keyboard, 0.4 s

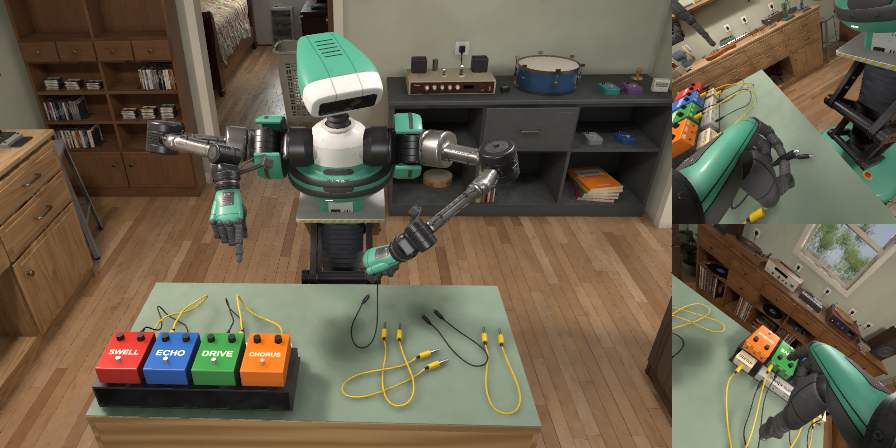R -247 731 1090, 9 99 -9, 5 -9 -99, 72, tips 15 -12 123, 15 106 124, 7 43 74, -10 40 66, -22 39 60. L 86 884 1157, 5 96 28, 98 0 -18, 0, tips 18 -36 106, 19 -56 107, 7 -45 62, -10 -43 56, -22 -42 51. Base. Camera 992, -2 53 85, 100 3 0

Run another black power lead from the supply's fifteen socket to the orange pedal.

R> x1 L> a5 r85 s3 i13 q22
